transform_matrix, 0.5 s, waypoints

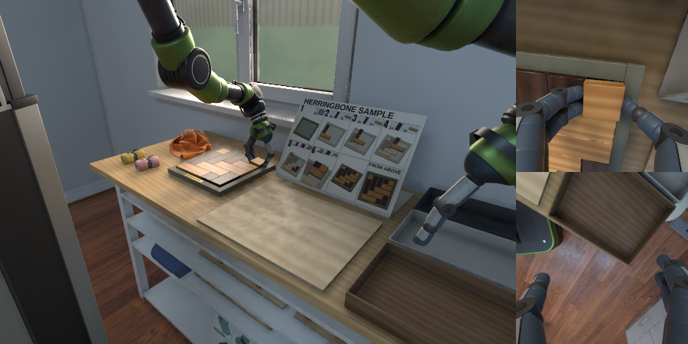R 659 -69 1012, 0 0 -100, 100 0 0, 126, tips 0 -75 146, 12 74 147, -12 74 147. L 317 642 824, -10 8 -99, 78 -61 -13, 45, tips 0 32 146, 12 -30 146, -12 -30 146. Base. Camera 384 -430 1269, -6 91 -42, 100 6 -1
right matrix: 0.000 1.000 -0.003 0.659 1.000 0.000 -0.002 -0.069 -0.002 -0.003 -1.000 1.012; gripper: 0.126; thumb: 0.000 -0.075 0.146; index: 0.012 0.074 0.147; middle: -0.012 0.074 0.147
left matrix: 0.613 0.784 -0.100 0.317 0.790 -0.608 0.077 0.642 0.000 -0.126 -0.992 0.824; gripper: 0.045; thumb: 0.000 0.032 0.146; index: 0.012 -0.030 0.146; middle: -0.012 -0.030 0.146
base: 0.000 0.000 0.000

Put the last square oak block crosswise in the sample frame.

right matrix: 0.000 1.000 -0.002 0.658 1.000 0.000 -0.001 -0.069 -0.001 -0.002 -1.000 1.012
left matrix: 0.613 0.784 -0.099 0.316 0.790 -0.608 0.076 0.642 0.000 -0.125 -0.992 0.822; gripper: 0.054; thumb: 0.000 0.037 0.145; index: 0.012 -0.035 0.146; middle: -0.012 -0.035 0.146
